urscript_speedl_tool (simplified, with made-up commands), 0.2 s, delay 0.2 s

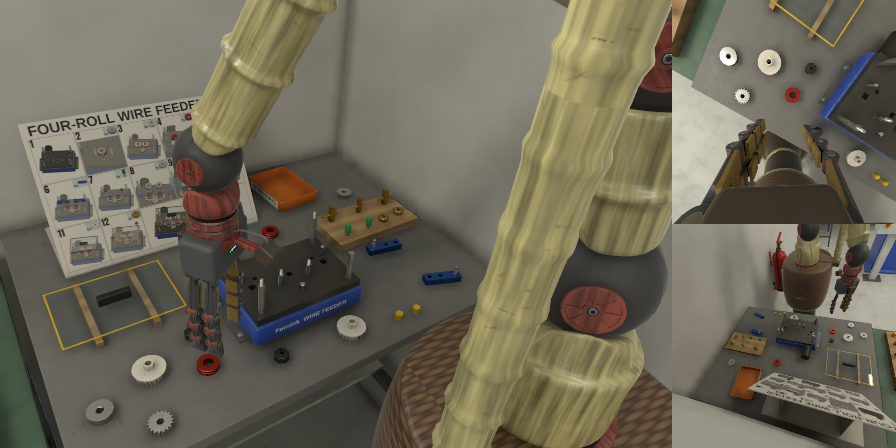R -122 583 563, 2 100 0, 36 -1 93, 59. Base. Camera 726, 5 57 82, 100 -8 0

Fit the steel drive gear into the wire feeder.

speedl(in_tool([0.085, -0.165, 0.132, 0.00, 0.00, 0.00]), a=5)
rq_move(141)
set_base([0.000, 0.000, 0.00])
